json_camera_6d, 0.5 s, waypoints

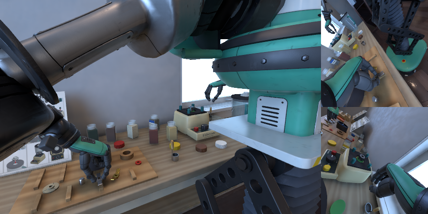R 311 -46 958, -23 94 25, -97 -24 0, 10, tips 15 35 124, 21 59 125, 4 60 125, -12 60 122, -27 62 109. L -188 212 476, 3 97 24, -90 13 -41, 3, tips 16 -34 124, 16 -61 125, 6 -44 68, -10 -42 60, -21 -40 54. Base. Camera 343, -3 -97 -24
{"right": {"position": [0.311, -0.046, 0.958], "rotation": [-0.061, 0.241, -0.969, -0.971, -0.241, 0.002], "gripper": 0.010, "thumb": [0.015, 0.035, 0.124], "index": [0.021, 0.059, 0.125], "middle": [0.004, 0.060, 0.125], "ring": [-0.012, 0.060, 0.122], "little": [-0.027, 0.062, 0.109]}, "left": {"position": [-0.188, 0.212, 0.476], "rotation": [0.428, 0.202, -0.881, -0.903, 0.127, -0.410], "gripper": 0.003, "thumb": [0.016, -0.034, 0.124], "index": [0.016, -0.061, 0.125], "middle": [0.006, -0.044, 0.068], "ring": [-0.010, -0.042, 0.060], "little": [-0.021, -0.040, 0.054]}, "base": [0.000, 0.000, 0.000]}

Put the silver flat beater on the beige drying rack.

{"right": {"position": [0.311, -0.046, 0.958], "rotation": [-0.061, 0.241, -0.969, -0.971, -0.241, 0.002], "gripper": 0.010, "thumb": [0.015, 0.035, 0.124], "index": [0.021, 0.059, 0.125], "middle": [0.004, 0.059, 0.125], "ring": [-0.012, 0.060, 0.122], "little": [-0.027, 0.061, 0.109]}, "left": {"position": [-0.186, 0.216, 0.477], "rotation": [0.429, 0.201, -0.881, -0.903, 0.127, -0.410], "gripper": 0.000, "thumb": [0.015, -0.038, 0.123], "index": [0.016, -0.058, 0.124], "middle": [0.006, -0.044, 0.068], "ring": [-0.010, -0.042, 0.060], "little": [-0.021, -0.040, 0.054]}, "base": [0.000, 0.000, 0.000]}
